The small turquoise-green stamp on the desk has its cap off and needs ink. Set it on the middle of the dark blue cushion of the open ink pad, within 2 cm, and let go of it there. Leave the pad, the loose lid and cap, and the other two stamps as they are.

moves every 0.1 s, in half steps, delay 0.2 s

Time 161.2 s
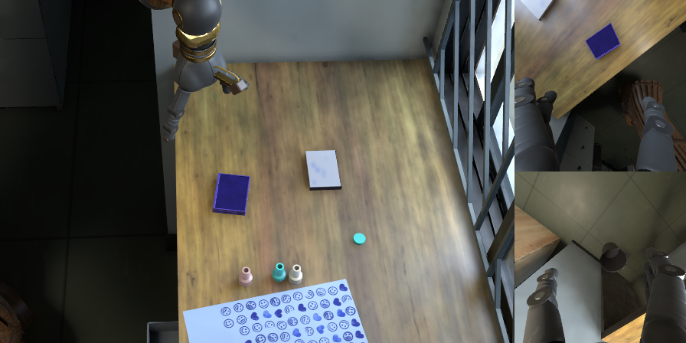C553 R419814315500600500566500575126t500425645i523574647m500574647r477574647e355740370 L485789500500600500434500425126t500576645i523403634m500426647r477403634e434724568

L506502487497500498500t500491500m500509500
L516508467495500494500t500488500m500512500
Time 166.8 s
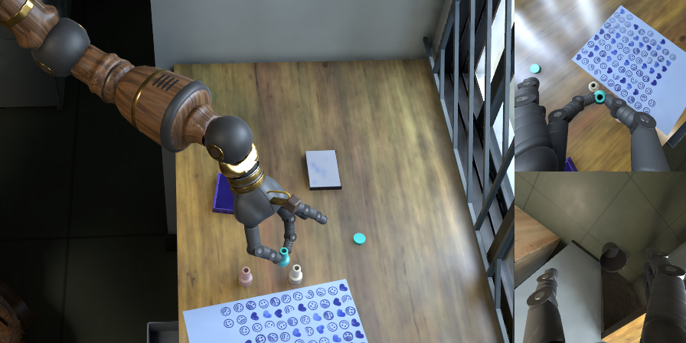C553 R419814315500600500566500575126t500425645i523574647m500574647r477574647e355740371 L522814444540585466434501425010t500514645i523410639m500487647r477410639e427763511

L483498532500494500500
L471496555500490500500
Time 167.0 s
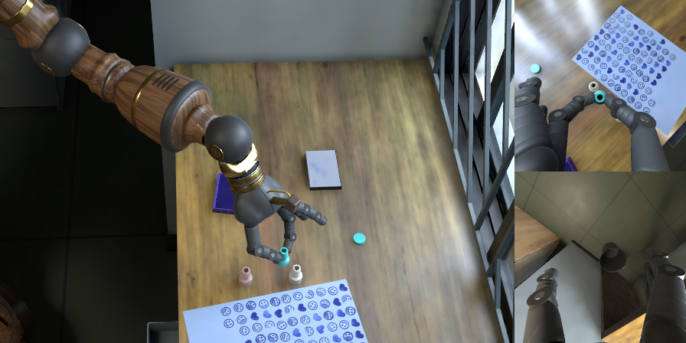C553 R419814315500600500566500575126t500425645i523574647m500574647r477574647e355740371 L522814444540585466434501425010t500514645i523412640m500487647r477412640e427763511

L459494576497486500500
L455496588497486500500
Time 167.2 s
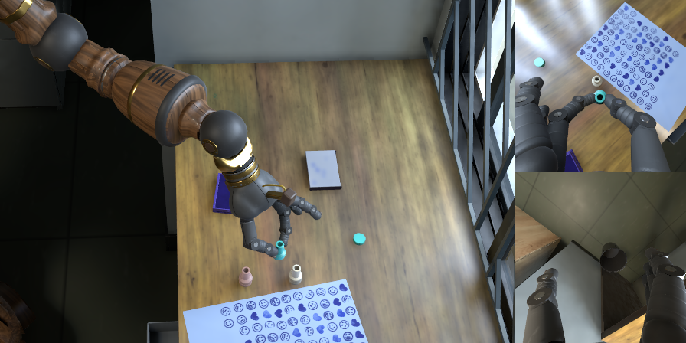C553 R419814315500600500566500575126t500425645i523574647m500574647r477574647e355740371 L520814448541585467437501423010t500514645i523414640m500487647r477414640e425764514

L456500591500486500500
L458504588500486500500
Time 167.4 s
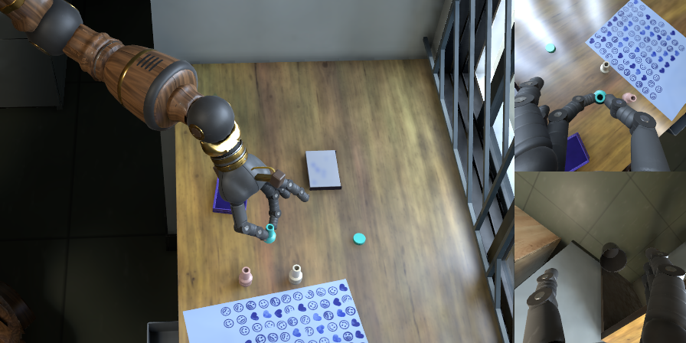C553 R419814315500600500566500575126t500425645i523574647m500574647r477574647e355740370 L515813458543585469441500419010t500514645i523414640m500487647r477414640e422764524

L460508585500486500500
L460512582500486500500
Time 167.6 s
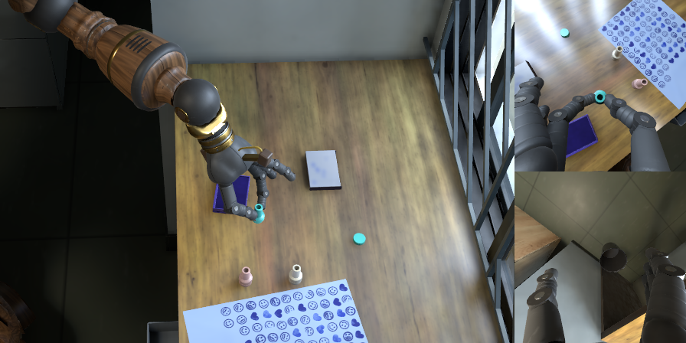C553 R419814315500600500566500575126t500425645i523574647m500574647r477574647e355740370 L510813468545585471446500416010t500514645i523414640m500487647r477414640e418762536

L455518581502486501500
L466528559502488501500
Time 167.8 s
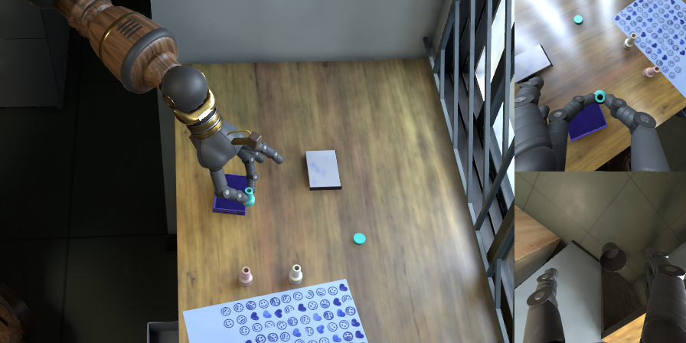C553 R419814315500600500566500575126t500425645i523574647m500574647r477574647e355740370 L506814477546585474450500413010t500514645i523414640m500487647r477414640e416759547

L484540526
L494540505
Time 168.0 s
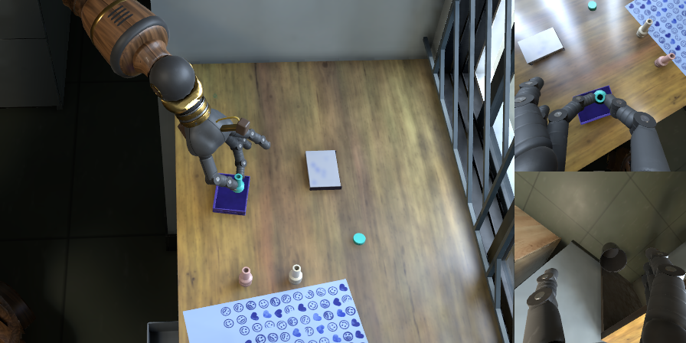C553 R419814315500600500566500575126t500425645i523574647m500574647r477574647e355740370 L501817485547585477455501411010t500514645i523414640m500487647r477414640e413754557

L497528500
L499516502500500500500
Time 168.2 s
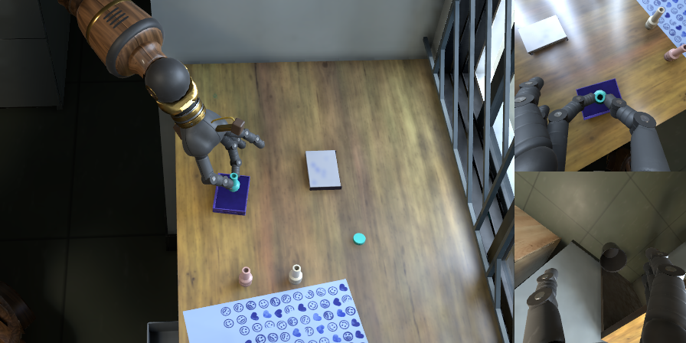C553 R419813315500600500566500575126t500425645i523574647m500574647r477574647e355740371 L500821487548585477456500410010t500514645i523414640m500487647r477414640e411754558

L499506502
hold
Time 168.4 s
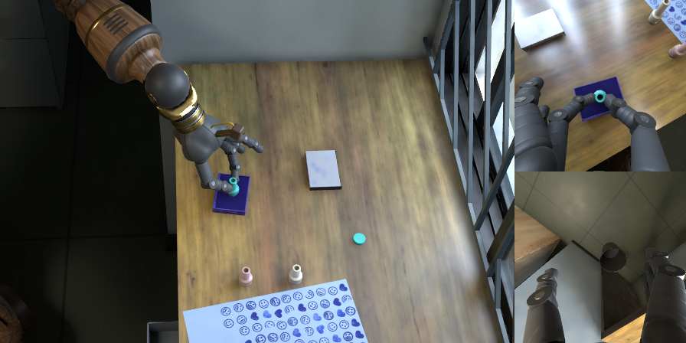C553 R419814315500600500566500575126t500425645i523574647m500574647r477574647e355740371 L500824487548585477456500410010t500514645i523414640m500487647r477414640e410755557

hold
hold
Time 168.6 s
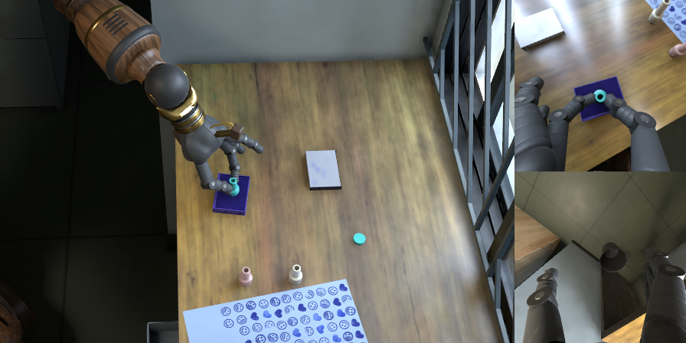C553 R419814315500600500566500575126t500425645i523574647m500574647r477574647e355740371 L500824487548585477456500410009t500514645i523414640m500487647r477414640e409756557

Lt500498499m500503499
L499504502t500501500m500499500
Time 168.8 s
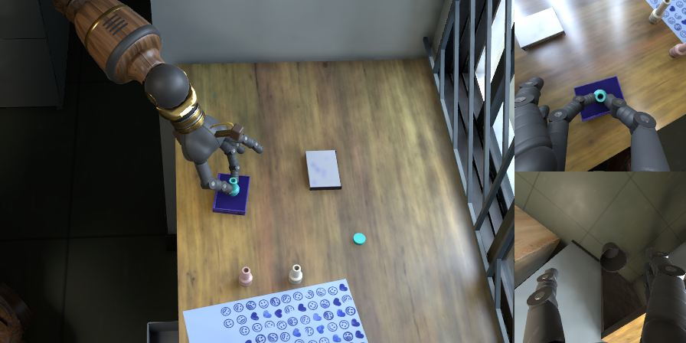C553 R419814315500600500566500575126t500425645i523574647m500574647r477574647e355740371 L500824487548585477456500410009t500514645i523414640m500487647r477414640e409756556

Lt500502500m500498500
L498498499t500503500m500497500
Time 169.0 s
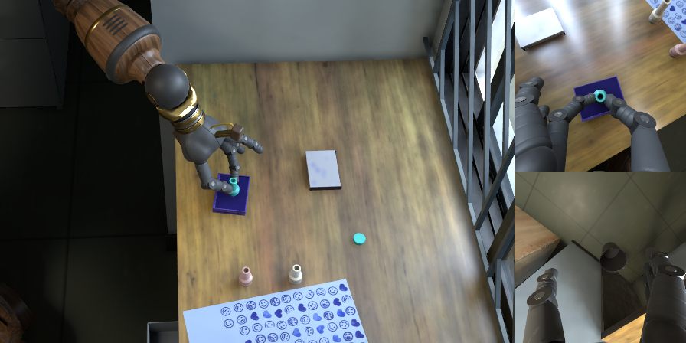C553 R419814315500600500566500575126t500425645i523574647m500574647r477574647e355740371 L500824487548585477456500410010t500514645i523414640m500487647r477414640e409756557

L496482499t500504500m500496500
L492464504t500509500i500495497m500492500r500495497
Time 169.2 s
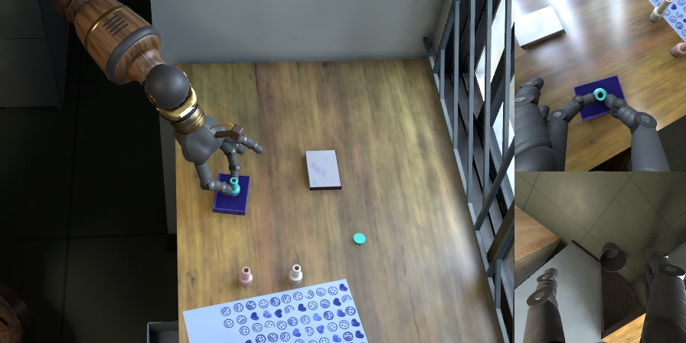C553 R419814315500600500566500575126t500425645i523574647m500574647r477574647e355740371 L499825487548585477456500410012t500515645i523414640m500486647r477414640e409756556

L487442508t500512500i500491494m500489500r500491494
L486426510i500490494r500490494
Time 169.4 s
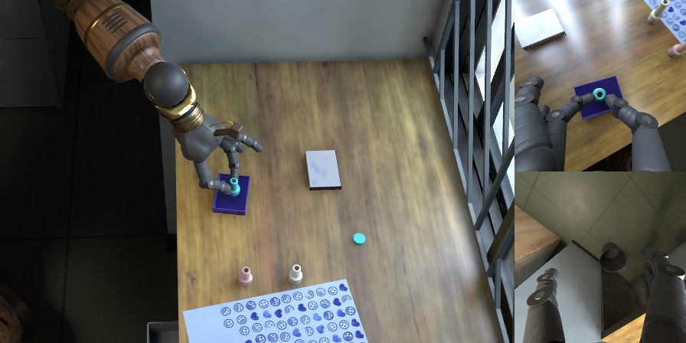C553 R419814315500600500566500575126t500425645i523574647m500574647r477574647e355740371 L499822487548585477456500410017t500517645i523414640m500483647r477414640e410755557

L483426510i500492495r500492495
L484436509i500494495r500494496
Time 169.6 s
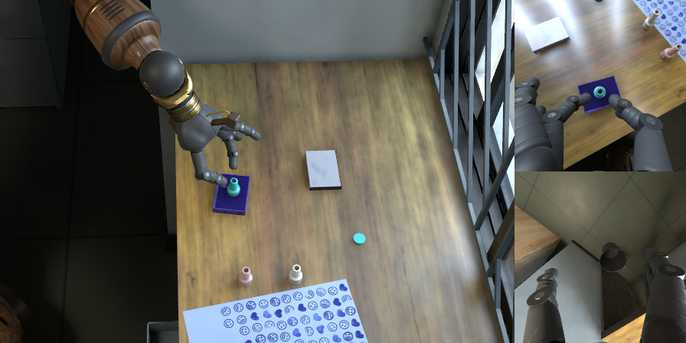C553 R419814315500600500566500575126t500425645i523574647m500574647r477574647e355740370 L497815488548585477456500410030t500524645i523408637m500477647r477408637e412750562

L490462503i500494495r500494495
hold
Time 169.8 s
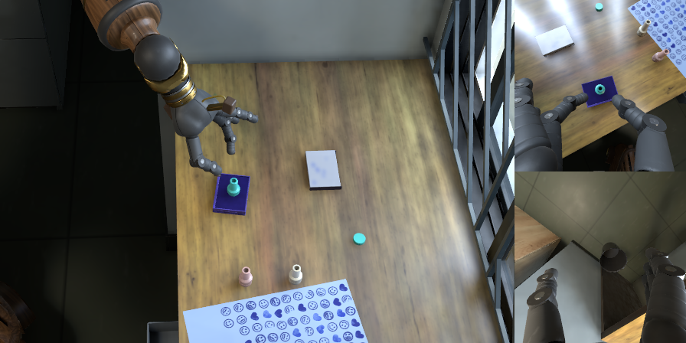C553 R419814315500600500566500575126t500425645i523574647m500574647r477574647e355740370 L496807489548585477456501410037t500528645i523403634m500474647r477403633e416742568

hold
hold
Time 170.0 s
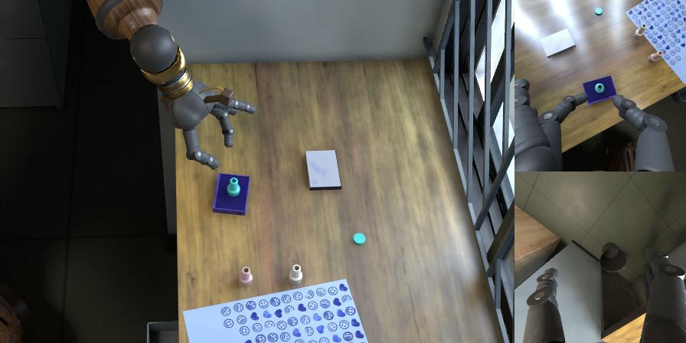C553 R419814315500600500566500575126t500425645i523574647m500574647r477574647e355740370 L495804490548585477456500410038t500528645i523400631m500473647r477400631e419736571

hold
hold
